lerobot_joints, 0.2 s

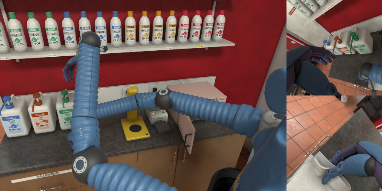R joints 85 13 -107 45 108 -51 -22, 962 -68 893, -15 -17 -97, 63 74 -23, 6, tips 14 25 144, 23 45 143, 6 47 143, -11 42 138. L joints 86 3 -45 71 35 -105 42, 874 -70 1376, 0 0 -100, -100 0 0, 116, tips 15 27 139, 23 -111 142, 6 -111 142, -10 -112 137. Torso joints 474. Camera 176 569 1821, 42 -76 -50, -87 -49 3
{"right_j1.pos": 85.0, "right_j2.pos": 12.6, "right_j3.pos": -106.9, "right_j4.pos": 45.0, "right_j5.pos": 108.4, "right_j6.pos": -50.9, "right_j7.pos": -22.1, "right_grip.pos": 5, "right_thumb_x.pos": 14.3, "right_thumb_y.pos": 24.6, "right_thumb_z.pos": 144.4, "right_index_x.pos": 23.3, "right_index_y.pos": 45.0, "right_index_z.pos": 143.0, "right_middle_x.pos": 5.9, "right_middle_y.pos": 46.6, "right_middle_z.pos": 142.7, "right_ring_x.pos": -10.6, "right_ring_y.pos": 42.0, "right_ring_z.pos": 137.8, "left_j1.pos": 85.6, "left_j2.pos": 2.8, "left_j3.pos": -44.8, "left_j4.pos": 70.6, "left_j5.pos": 34.5, "left_j6.pos": -104.7, "left_j7.pos": 42.2, "left_grip.pos": 100, "left_thumb_x.pos": 15.2, "left_thumb_y.pos": 26.8, "left_thumb_z.pos": 138.8, "left_index_x.pos": 23.0, "left_index_y.pos": -110.9, "left_index_z.pos": 142.2, "left_middle_x.pos": 6.0, "left_middle_y.pos": -110.9, "left_middle_z.pos": 142.1, "left_ring_x.pos": -10.5, "left_ring_y.pos": -111.6, "left_ring_z.pos": 137.4, "t1.pos": 473.8}

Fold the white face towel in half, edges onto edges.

{"right_j1.pos": 85.1, "right_j2.pos": 12.9, "right_j3.pos": -106.9, "right_j4.pos": 45.4, "right_j5.pos": 108.4, "right_j6.pos": -51.0, "right_j7.pos": -22.0, "right_grip.pos": 0, "right_thumb_x.pos": 15.6, "right_thumb_y.pos": 36.6, "right_thumb_z.pos": 144.4, "right_index_x.pos": 20.9, "right_index_y.pos": 36.6, "right_index_z.pos": 139.2, "right_middle_x.pos": 5.3, "right_middle_y.pos": 42.7, "right_middle_z.pos": 140.8, "right_ring_x.pos": -10.6, "right_ring_y.pos": 41.8, "right_ring_z.pos": 137.8, "left_j1.pos": 85.6, "left_j2.pos": 2.8, "left_j3.pos": -44.8, "left_j4.pos": 70.6, "left_j5.pos": 34.5, "left_j6.pos": -104.7, "left_j7.pos": 42.2, "left_grip.pos": 100, "left_thumb_x.pos": 15.2, "left_thumb_y.pos": 26.8, "left_thumb_z.pos": 138.8, "left_index_x.pos": 23.0, "left_index_y.pos": -110.9, "left_index_z.pos": 142.2, "left_middle_x.pos": 6.0, "left_middle_y.pos": -110.9, "left_middle_z.pos": 142.1, "left_ring_x.pos": -10.5, "left_ring_y.pos": -111.6, "left_ring_z.pos": 137.4, "t1.pos": 473.8}
